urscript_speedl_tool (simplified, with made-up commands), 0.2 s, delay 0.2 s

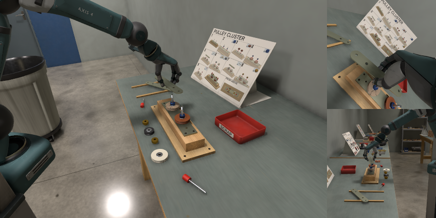R -6 346 785, -1 100 1, 88 0 47, 28, tips 16 25 124, 21 69 125, 5 69 125. Base. Camera 505, -3 51 86, 100 7 0

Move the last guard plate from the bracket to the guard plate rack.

speedl(in_tool([0.160, 0.030, 0.014, 0.01, -0.02, -0.29]), a=5)
rq_move(218)
set_thumb([0.000, 0.000, 0.000])
set_index([0.000, 0.000, 0.000])
set_middle([0.000, 0.000, 0.000])
set_base([0.000, 0.000, 0.00])
